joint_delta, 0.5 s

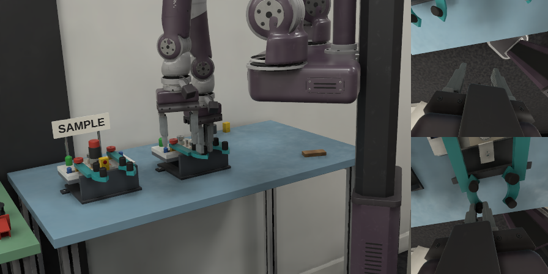R joints -36 55 9 119 3 -4 72, 311 -11 101, 0 0 -100, -65 -76 0, 17. L joints -2 2 62 108 1 8 -59, 300 182 180, 1 0 -100, -87 -50 -1, 60. Torso joints 905. Base. Camera -185 1296 527, 34 -90 -27, -94 -34 -5

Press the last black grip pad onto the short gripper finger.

R501501503494465499534483 L501501500499501501499500
